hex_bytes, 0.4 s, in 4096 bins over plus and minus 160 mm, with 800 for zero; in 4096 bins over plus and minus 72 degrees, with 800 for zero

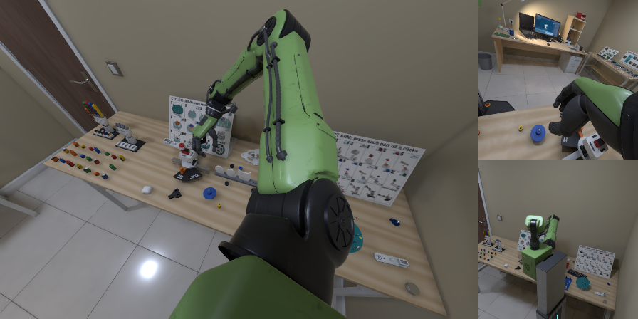R -124 469 437, 10 96 -25, -84 -5 -54, 31, tips 15 24 124, 24 70 126, 6 70 125, -10 40 66. Base. Head -58 50. Camera 755, 0 77 64, 100 0 0

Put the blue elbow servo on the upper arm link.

8107F47FD7FC7FE7FFACB80080080080080080080080080080080080035582A78B800800
